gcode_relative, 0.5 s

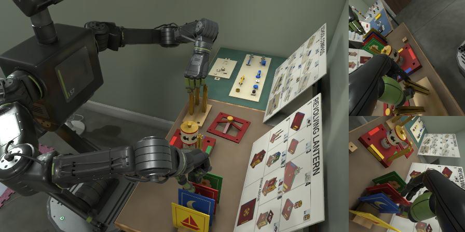R 615 -234 951, 31 0 -95, 0 100 0, 14, tips 14 32 124, 23 62 125, 6 61 125, -10 40 66, -21 39 59. L 463 178 923, -1 0 -100, 0 100 0, 3, tips 15 -34 124, 16 -59 125, 7 -45 63, -10 -42 56, -22 -42 51. Base. Camera 747 -643 1540, -30 70 -65, 92 38 -2

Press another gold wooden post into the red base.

T1 G91 G1 X0.0 Y0.0 Z0.0 A0.0 B0.0 C0.0 S14.5
T2 G91 G1 X-0.3 Y0.5 Z15.5 A0.0 B0.0 C0.0 S0.0
